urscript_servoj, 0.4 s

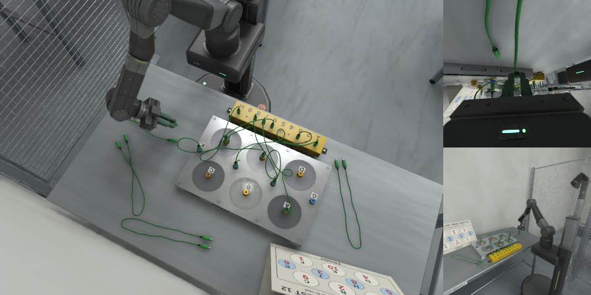R joints 12 55 79 39 81 36, 493 -5 73, -28 70 -66, -92 -38 -1, 12. Torso joints 489. Base. Camera 909 418 1195, -34 -17 -93, -44 90 0
servoj([0.2163, 0.9567, 1.3875, 0.6826, 1.4134, 0.6225])
rq_move(227)
set_torso([0.489])
set_base([0.000, 0.000, 0.0000])

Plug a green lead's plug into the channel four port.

servoj([0.0139, 0.7186, 1.5089, 0.5196, 1.3579, 0.7882])
rq_move(254)
set_base([0.000, 0.000, -0.0004])
